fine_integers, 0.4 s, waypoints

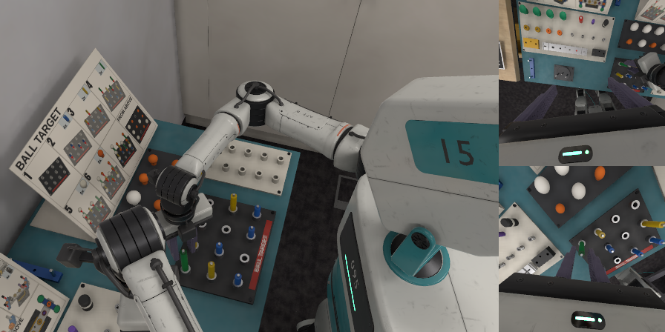R 451 -181 970, 1 0 -100, -88 -48 -1, 30. L 470 59 1216, 0 0 -100, 0 -100 0, 128. Camera 374 313 1949, -7 -60 -80, -100 4 6
45093,-18116,97018,-26942,16033,-63,2985,46974,5924,121601,31413,24,-6,12800

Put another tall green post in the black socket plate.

44270,-23224,102823,-27062,16012,-39,2985,46968,5922,121599,31416,37,-6,12800
